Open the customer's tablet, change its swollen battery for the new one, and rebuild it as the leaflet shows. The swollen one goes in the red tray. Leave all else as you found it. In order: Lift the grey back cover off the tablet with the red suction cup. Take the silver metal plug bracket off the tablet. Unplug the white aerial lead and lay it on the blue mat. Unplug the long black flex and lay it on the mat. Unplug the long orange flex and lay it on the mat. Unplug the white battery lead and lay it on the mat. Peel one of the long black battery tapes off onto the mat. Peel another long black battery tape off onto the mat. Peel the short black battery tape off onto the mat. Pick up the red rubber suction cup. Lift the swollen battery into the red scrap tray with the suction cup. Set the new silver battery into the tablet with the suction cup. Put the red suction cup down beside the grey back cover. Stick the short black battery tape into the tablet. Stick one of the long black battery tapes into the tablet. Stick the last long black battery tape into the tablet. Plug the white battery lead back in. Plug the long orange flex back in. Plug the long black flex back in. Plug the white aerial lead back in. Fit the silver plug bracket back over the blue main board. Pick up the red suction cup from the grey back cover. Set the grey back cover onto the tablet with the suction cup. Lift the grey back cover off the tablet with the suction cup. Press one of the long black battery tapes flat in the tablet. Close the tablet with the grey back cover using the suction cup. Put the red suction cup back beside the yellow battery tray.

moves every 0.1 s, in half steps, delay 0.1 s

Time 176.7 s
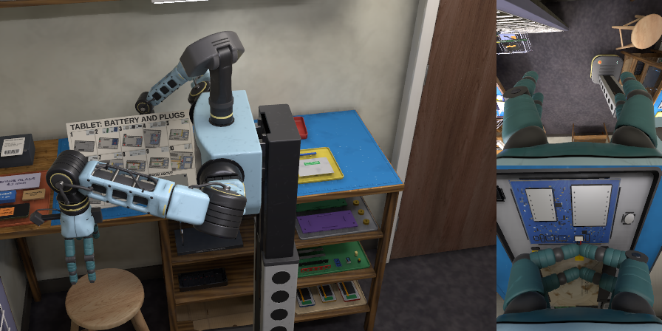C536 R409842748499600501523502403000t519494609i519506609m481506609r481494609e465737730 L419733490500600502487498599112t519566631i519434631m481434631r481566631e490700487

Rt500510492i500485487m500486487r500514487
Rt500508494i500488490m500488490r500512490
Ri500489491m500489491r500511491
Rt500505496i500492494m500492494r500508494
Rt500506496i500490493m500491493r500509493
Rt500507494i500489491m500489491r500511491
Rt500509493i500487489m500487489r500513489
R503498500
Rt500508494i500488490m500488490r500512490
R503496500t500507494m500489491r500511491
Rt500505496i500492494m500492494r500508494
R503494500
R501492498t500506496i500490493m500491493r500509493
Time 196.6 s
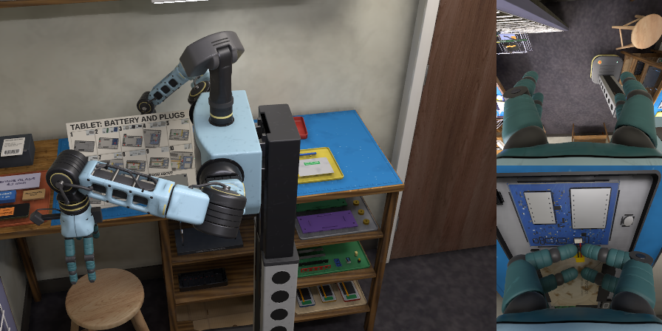C536 R409842748497600501524501403003t519490609i519510609m481510609r481490609e466736730 L419733490500600502487498599112t519566631i519434631m481434631r481566631e490700487

R501500498
hold
hold
R501502498
Rr500500501
hold
R503500500
hold
Rr500500501
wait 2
Rt500505500i500495500m500495500r500505500
hold
Rt500505500i500495500
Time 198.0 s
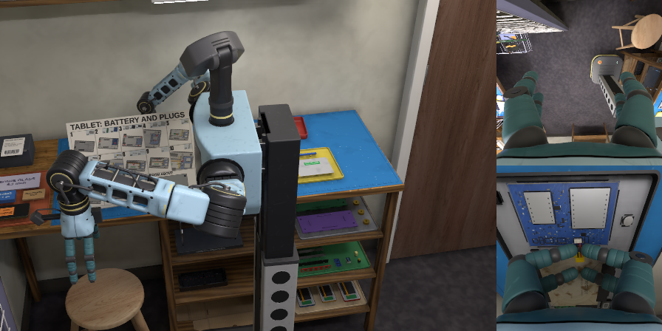C536 R409842748497600500524501403000t519493609i519508609m481508609r481493609e466736730 L419733490500600502487498599112t519566631i519434631m481434631r481566631e490700487

R501502498t500502498i500497498m500497498r500503498
R501502498t500503498i500495497m500496497r500505497
Rt500504497i500495496m500495496r500505496
Ri500494496m500494496r500506496
hold
R501500498t500504498i500494496m500494496r500506496
Rt500505497i500493495m500493495r500507495
hold
Rt500505496i500492494m500492494r500508494
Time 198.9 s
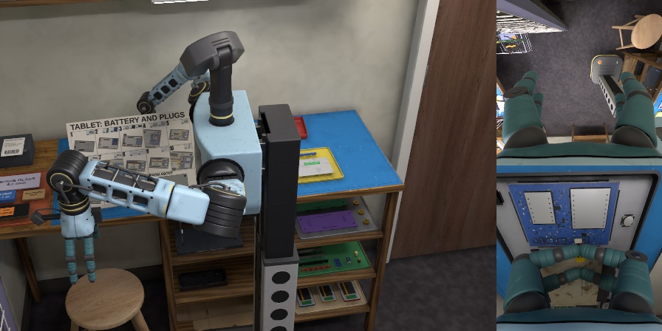C536 R409842748497600500524501403000t519494608i519506608m481506608r481495608e465736730 L419733490500600502487498599112t519566631i519434631m481434631r481566631e490700487

Rt500506496
Ri500491493m500491493r500509493
R501500498501500498500i500490493
R501498498501502496500t500507495i500490492m500490492r500510492
Ri500489492
R501500498i500489491m500489491r500511491
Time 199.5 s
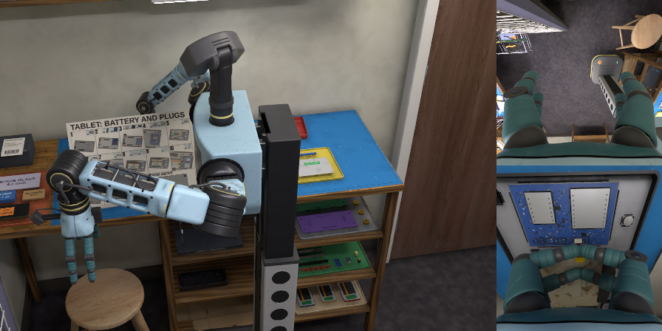C536 R409842748499600501523501403000t519494608i519505609m481506608r481495608e465737730 L419733490500600502487498599112t519566631i519434631m481434631r481566631e490700487

R501500498501500498500t500508494
R501500498501500496500i500488489m500488490r500512490
Rt500509493
R501500498501500496500i500487489m500487490
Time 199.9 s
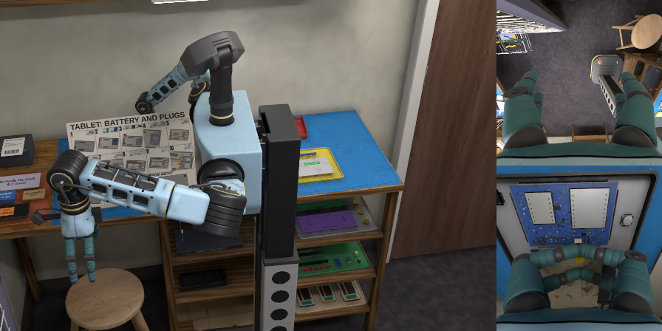C536 R409842748501600501523501403000t519494609i519505609m481505608r481495608e464737730 L419733490500600502487498599112t519566631i519434631m481434631r481566631e490700487

Ri500487488m500487489r500513489
R501498498502500497500t500510492i500486488
R501500498501500496500i500486487m500486488r500514488
R501500498501500496500
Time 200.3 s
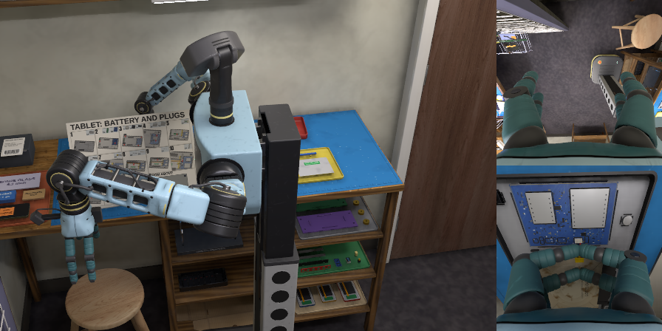C536 R409842748502600501524501403000t519495608i519505608m481505608r481495608e464737730 L419733490500600502487498599112t519566631i519434631m481434631r481566631e490700487

R503500500501500496500t500510491i500485486m500485487r500515487
hold
R502500501502500497500t500511491i500484485m500484486r500515486
Rr500516486
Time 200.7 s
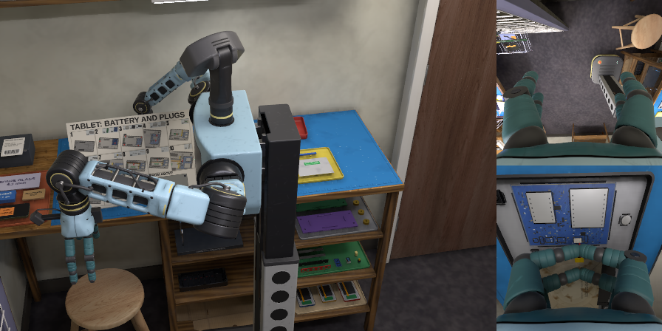C536 R409842748504600502524501403000t519495608i519505608m481505608r481496608e463738730 L419733490500600502487498599112t519566631i519434631m481434631r481566631e490700487

Rt500511491i500484484m500484485r500516485
Rt500511490i500483483m500483484r500517484
hold
Ri500482482m500482483r500517483
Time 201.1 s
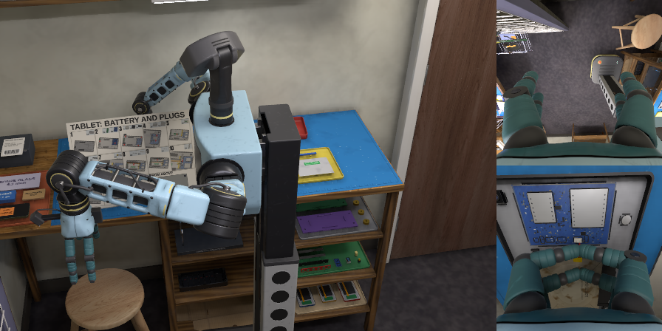C536 R409842748505600502524501403000t519495608i519505608m481505608r481496608e463738730 L419733489500600502487498599112t519566631i519434631m481434631r481566631e490700487

R503500500t500512489r500518482
Ri500482481m500482482
Rm500481481r500518481
R503498500499500502500t500511490i500483483m500483484r500517484
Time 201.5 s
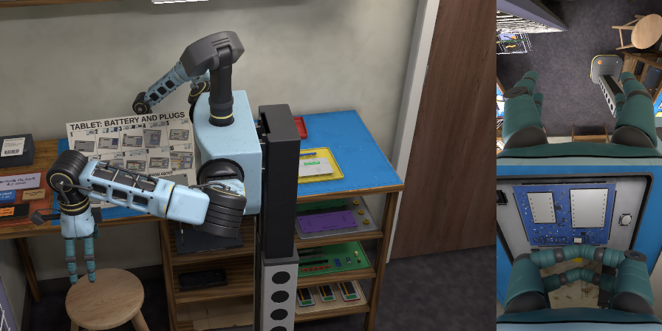C536 R409842748505600502524501403000t519495608i519505608m481505607r481496608e463738730 L419733490500600502487498599112t519566631i519434631m481434631r481566631e490700487

Rt500505495i500491491m500491492r500509492
R503496500498500506500t500498500i500501499m500501499r500499499
R503496500498500506500t500495501i500505501m500505501r500495501
R502496501499500509500m500504501
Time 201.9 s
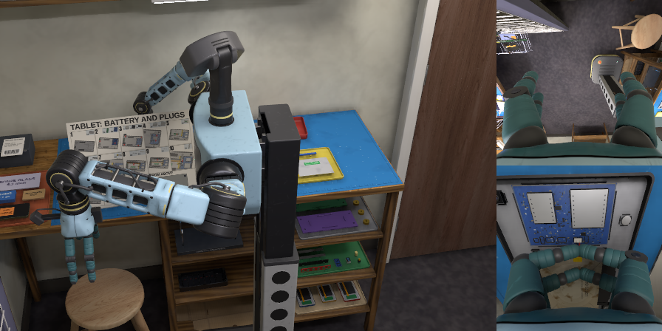C536 R410842748502600501524501403000t519493608i519507608m481507608r481493608e464737730 L419733490500600502487498599112t519566631i519434631m481434631r481566631e490700487

R502494501499500509500r500497501
hold
R501496498499500504500
hold
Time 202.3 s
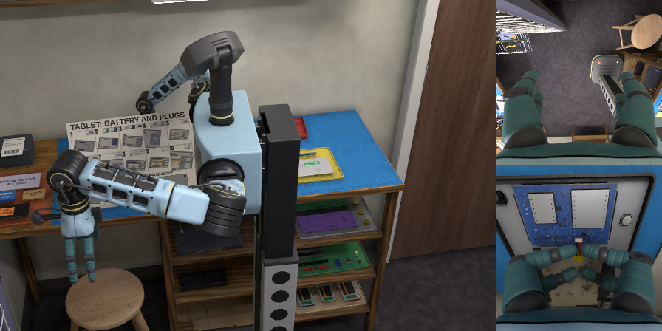C536 R409841748498600501524501403003t519490609i519510609m481510609r481491609e465736730 L419733490500600502487498599112t519566631i519434631m481434631r481566631e490700487

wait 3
R503500500
R503502500
hold
R502502501
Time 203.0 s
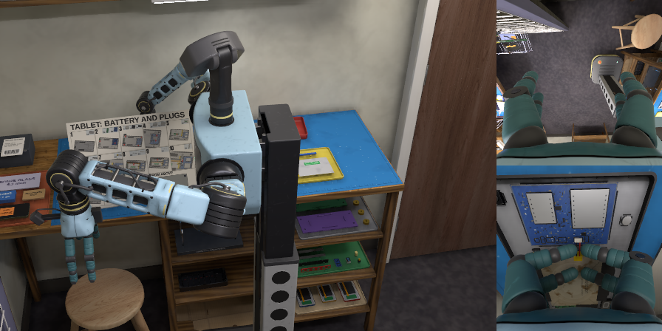C536 R410842748498600501524501403003t519490609i519510609m481510609r481491609e465736730 L419733490500600502487498599112t519566631i519434631m481434631r481566631e490700487

R502502501
R501504498
R501504498
hold
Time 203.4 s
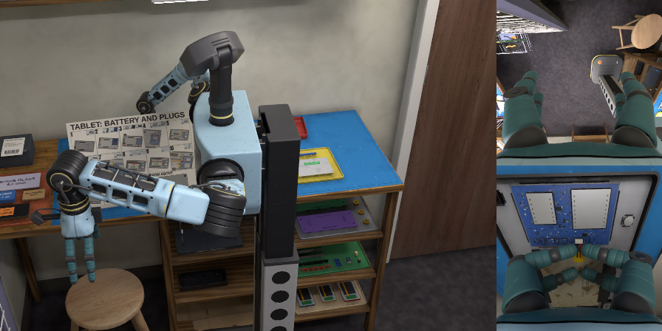C536 R409842748498600501524501403003t519490609i519510609m481509608r481491608e465736730 L419733490500600502487498599112t519566631i519434631m481434631r481566631e490700487

R503498500
hold
Rr500499501
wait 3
Rt500505500i500495500m500495500r500505500
hold
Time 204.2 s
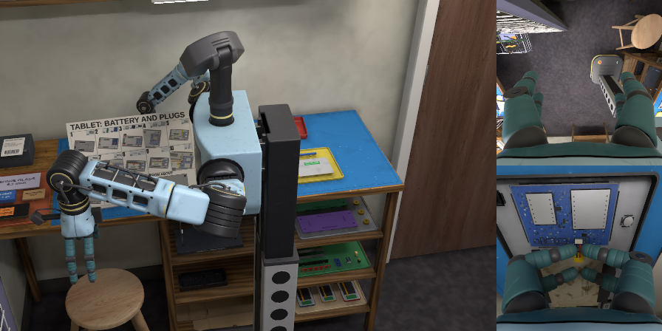C536 R410842748498600501524501403003t519490609i519509609m481510609r481490609e465736730 L419733490500600502487498599112t519566631i519434631m481434631r481566631e490700487

Rt500505500i500495500r500505500
Rt500502498i500496497m500496497r500504497
R501500498
Rt500503497i500495496m500495496r500505496
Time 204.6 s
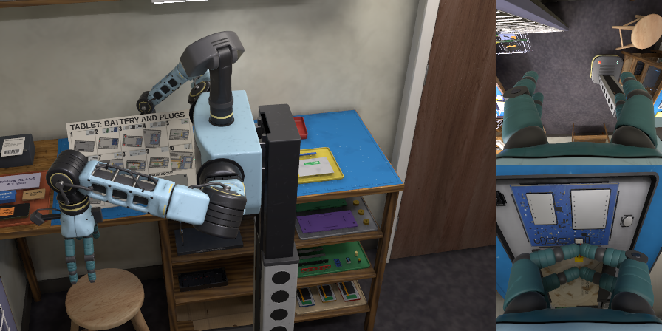C536 R410842748498600501524501403000t519494609i519506609m481506609r481494609e465736730 L419733490500600502487498599112t519566631i519434631m481434631r481566631e490700487

Ri500495497m500495497
Rt500504498i500494496m500494496r500506496
hold
Rt500504498i500493496m500493496r500507496
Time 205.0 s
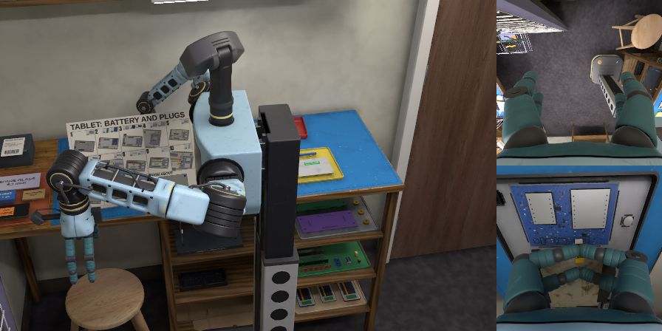C536 R410842748498600501524501403000t519495608i519505608m481506608r481494609e465736730 L419733490500600502487498599112t519566631i519434631m481434631r481566631e490700487

R500496500t500504497i500493495m500493495r500507495
Rt500505497i500492495m500492495r500508495
R500494500i500492494m500492494r500508494
R503494500t500505496i500491493m500491493r500509493
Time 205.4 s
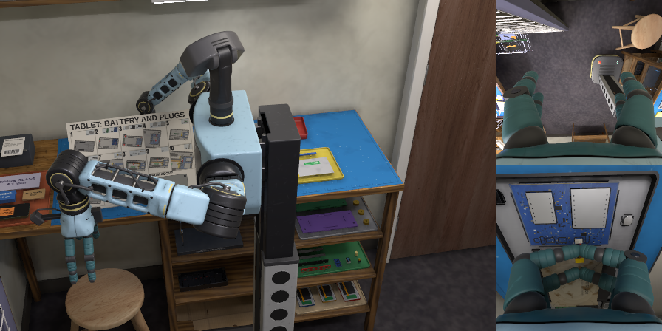C536 R409842748498600501524501403000t519495608i519505609m481505609r481495609e465736730 L419733490500600502487498599112t519566631i519434631m481434631r481566631e490700487

R503494500t500506496
R503494500i500490492m500490492r500510492
R503494500
R503494500t500506495i500489491m500489491r500511491
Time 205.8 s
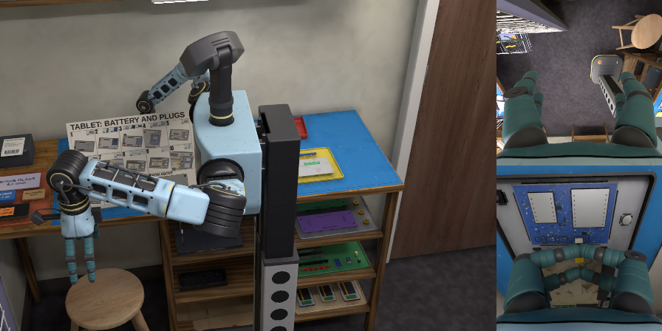C536 R409841748498600501524501403000t519495608i519505609m481505609r481495609e466736730 L419733490500600502487498599112t519566631i519434631m481434631r481566631e490700487

R503494500t500507495
R501494498t500507494i500488490m500488490r500512490
R501494498
Rt500508494i500487489m500487489r500513489
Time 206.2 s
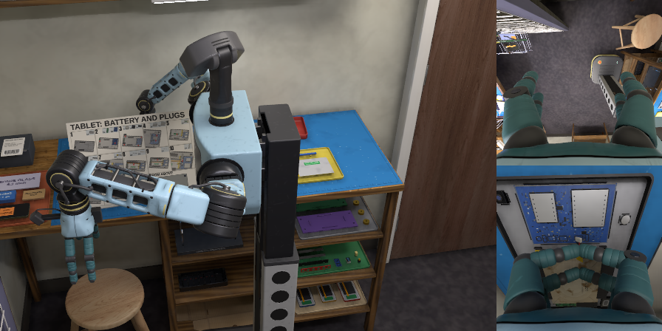C536 R409840748498600501524501403000t519495608i519505608m481505608r481495609e466736730 L419733490500600502487498599112t519566631i519434631m481434631r481566631e490700487

Rt500508494
Rt500508493i500486488m500486488r500514488
Rt500509493i500486487m500486487r500514487
Rr500515487
Rt500509492i500485486m500485486r500515486
hold
Rt500510492i500484485m500484485r500516485
R500498500t500509493i500485486m500485486r500515486
R494500498t500504496i500492492m500491492r500509492
R488500496t500497500i500501498m500501498r500499498
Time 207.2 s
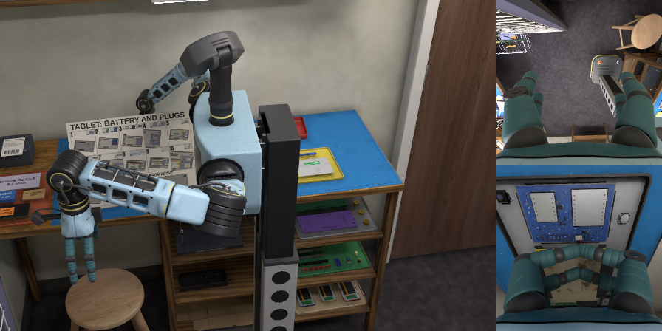C536 R409840748498600501524501403000t519495607i519504608m481505608r481495609e466736730 L419733490500600502487498599112t519566631i519434631m481434631r481566631e490700487

R485502494t500494502i500506501m500506501r500494501
R483502493i500506501
R483502493m500504501r500496501
R485500494
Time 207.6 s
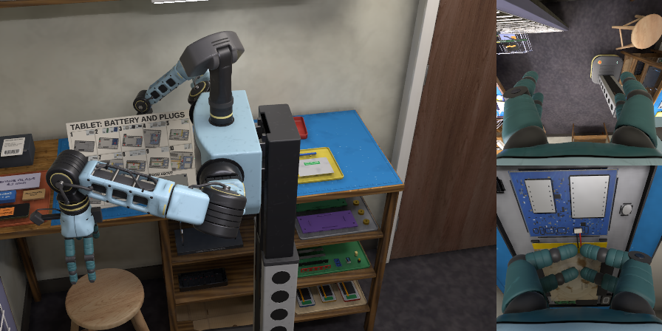C536 R406841747498600501524501403004t519490609i519510609m481510609r481490609e464737730 L419733490500600502487498599112t519566631i519434631m481434631r481566631e490700487

Rt500499500
hold
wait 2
R501500498
R501502498
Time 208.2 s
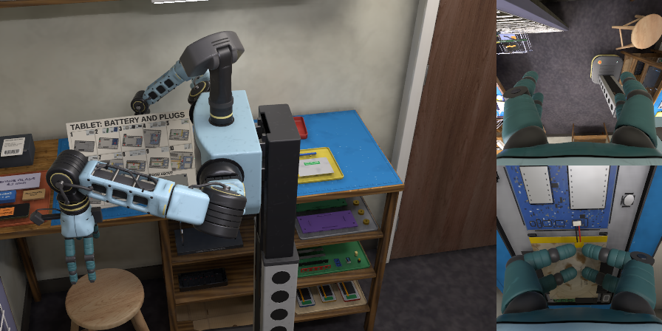C536 R405841747498600501524501403006t519489609i519511609m481511609r481489609e463738730 L419733490500600502487498599112t519566631i519434631m481434631r481566631e490700487

hold
R502504501
hold
R502504501
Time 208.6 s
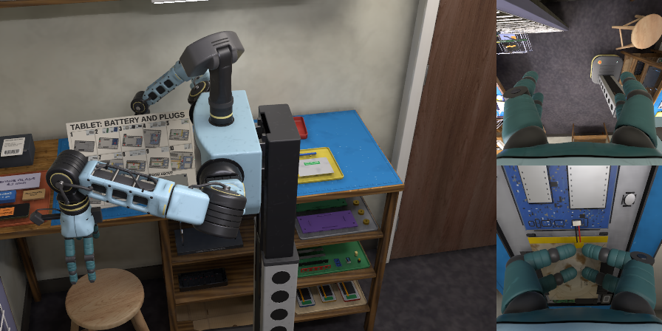C536 R405841747498600501524501403006t519489609i519511609m481511609r481489609e463738730 L419733490500600502487498599112t519566631i519434631m481434631r481566631e490700487

hold
R501502498
R501502498
R503504500
